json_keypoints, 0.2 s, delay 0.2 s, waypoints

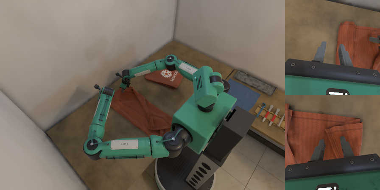R 770 -8 37, 21 7 -97, 32 -95 0, 39. L 696 238 192, 49 -7 -87, -4 -100 5, 33. Base. Camera -82 602 1242, 44 -44 -78, -73 -68 -3
{"right": {"points": [744.0, -16.3, 154.2, 760.2, 20.3, 37.2, 779.1, -36.1, 37.3]}, "left": {"points": [636.9, 246.0, 296.0, 695.0, 211.7, 193.3, 697.2, 264.2, 190.5]}, "base": [0.0, 0.0, 0.000]}

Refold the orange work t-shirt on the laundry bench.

{"right": {"points": [749.1, -10.3, 137.6, 763.0, 24.6, 20.2, 782.6, -28.5, 20.4]}, "left": {"points": [636.8, 246.1, 296.2, 694.8, 211.9, 193.5, 697.0, 264.4, 190.7]}, "base": [0.6, 0.0, 0.000]}
